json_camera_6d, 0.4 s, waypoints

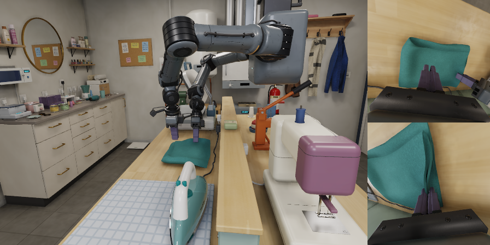R 68 100 1277, -4 98 -20, 17 20 96, 6. L -40 66 1081, 8 87 48, 15 -49 86, 4. Base. Camera 452, -3 -97 -25
{"right": {"position": [0.068, 0.100, 1.277], "rotation": [-0.985, -0.003, 0.171, 0.167, 0.202, 0.965], "gripper": 0.006}, "left": {"position": [-0.040, 0.066, 1.081], "rotation": [-0.985, -0.009, 0.170, 0.153, -0.487, 0.860], "gripper": 0.004}, "base": [0.000, 0.000, 0.000]}

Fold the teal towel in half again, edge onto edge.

{"right": {"position": [0.068, 0.096, 1.277], "rotation": [-0.985, -0.003, 0.172, 0.168, 0.201, 0.965], "gripper": 0.005}, "left": {"position": [-0.040, 0.066, 1.081], "rotation": [-0.985, -0.009, 0.171, 0.153, -0.487, 0.860], "gripper": 0.007}, "base": [0.000, 0.000, 0.000]}
